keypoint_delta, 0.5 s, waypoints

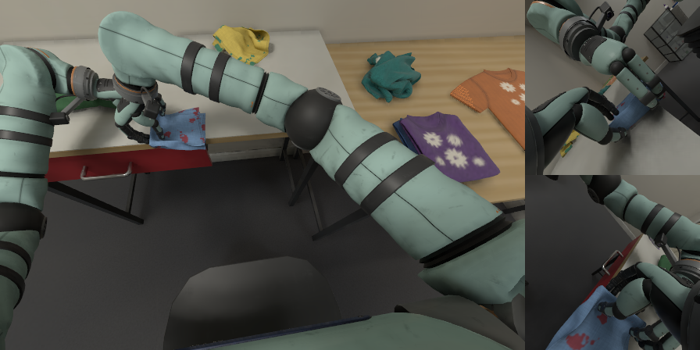R -239 368 271, 19 98 2, -97 20 -13, 23, tips 13 22 104, 17 57 105, 3 57 106. L -250 367 340, 44 89 6, -89 45 -11, 24, tips 12 -21 105, 18 -57 105, 3 -58 105. Base. Head -8 50. Camera 1245, 3 90 44, 100 -4 0

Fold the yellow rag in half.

R504465506477510497456499494t500495500i500505500m500505500 L499462505468509495487512497t500504500i500495500m500496500 B500500500
